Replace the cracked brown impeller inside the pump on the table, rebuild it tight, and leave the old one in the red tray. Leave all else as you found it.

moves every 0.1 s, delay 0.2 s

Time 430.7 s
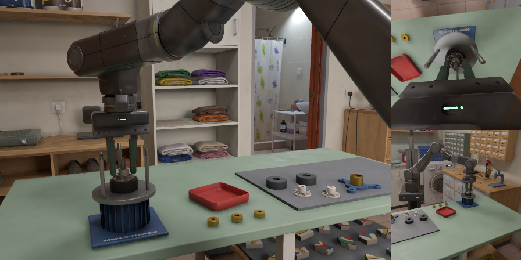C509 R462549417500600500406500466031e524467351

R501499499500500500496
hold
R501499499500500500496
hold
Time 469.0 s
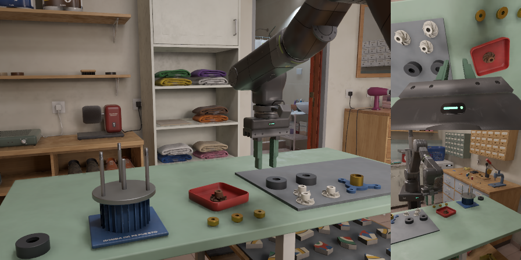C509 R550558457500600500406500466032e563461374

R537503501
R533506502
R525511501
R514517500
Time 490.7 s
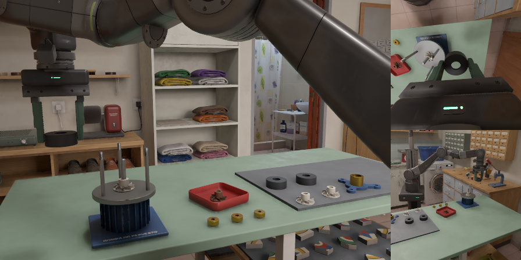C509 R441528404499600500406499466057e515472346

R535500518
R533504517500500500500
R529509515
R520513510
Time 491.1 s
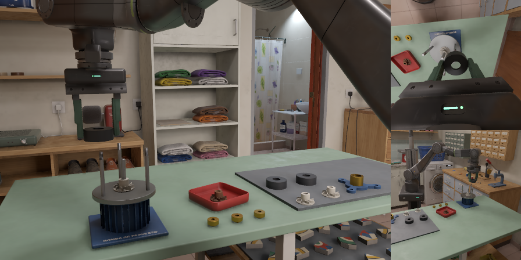C509 R454528412499600500406499465057e522466348

R509516503
R502516500
R500512499
R501506499
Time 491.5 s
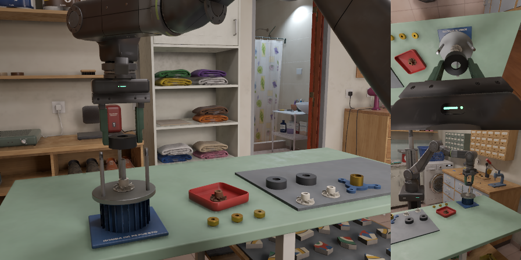C509 R462534417499600500406499465057e526464350

hold
hold
hold
R501501499
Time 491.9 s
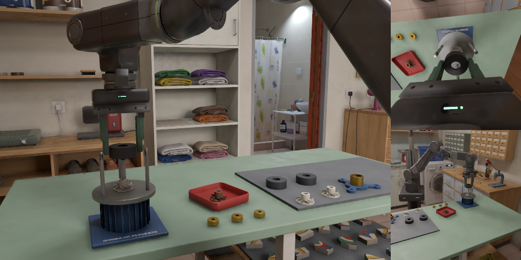C509 R462538417499600500406499466057e526464350

R501504499
R500507498
R500510498
R500513499
R500515499
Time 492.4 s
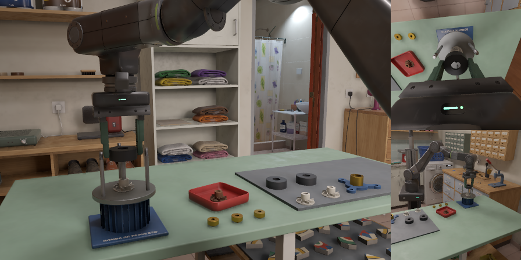C509 R462541417499600500406499466057e525465351

R501515499
R501513499
R502511499
R501508499
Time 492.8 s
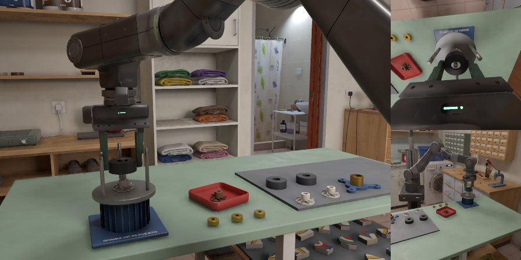C509 R462548417500600500406499466057e524466351

R501505499
R501503498
hold
hold
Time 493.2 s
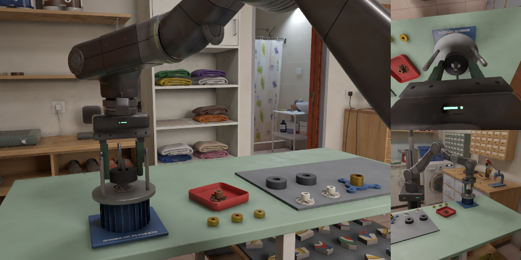C509 R462551417499600500406499466057e523467352

hold
R501500499
R501501499
R501502499
R501502500
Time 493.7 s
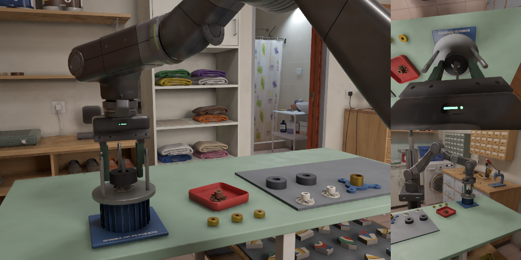C509 R462552417499600500406499466057e523467352

R501503500
R501503499
R501502499
R500501499
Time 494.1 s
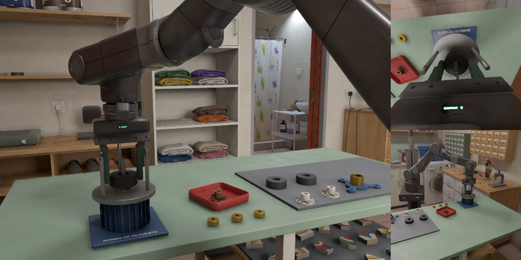C509 R462554417499600500406499466057e523468352

R501502499
R501502499
R502502499
R501502499
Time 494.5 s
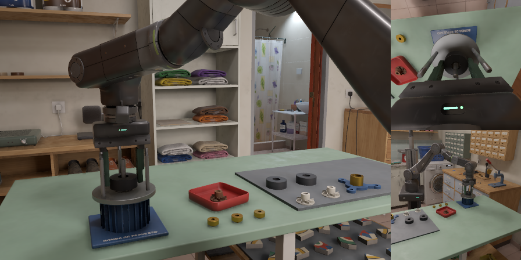C509 R462555417499600500406499466057e523468352

R501502499
R501502499
R501499499
hold
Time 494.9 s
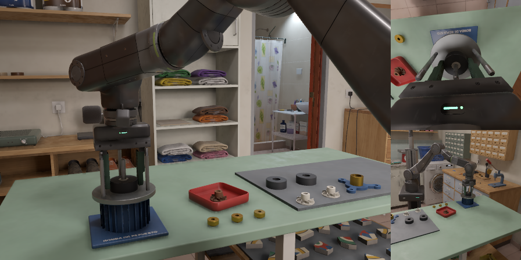C509 R462556417499600500406499466057e523468352

hold
hold
hold
hold
R501499499500500500514
R501499499500500500509
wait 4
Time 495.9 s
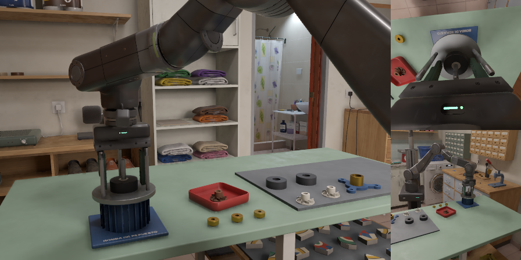C509 R462556417500600500406500466071e522468352

R501497499
R501491498
R501484498
R501474498
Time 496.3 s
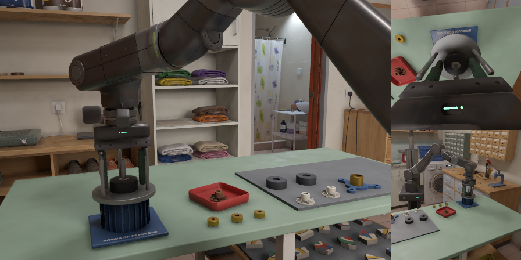C509 R462555417500600500406499466066e523468352

R501464499
R501455500
R505454502
R517463506
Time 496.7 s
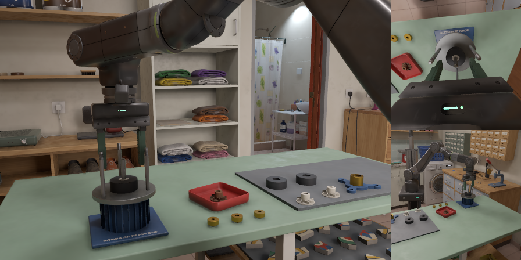C509 R462540417499600500406499466066e525465350

R529475510500500500496
R539487513
R545496515500500500495
R548500516
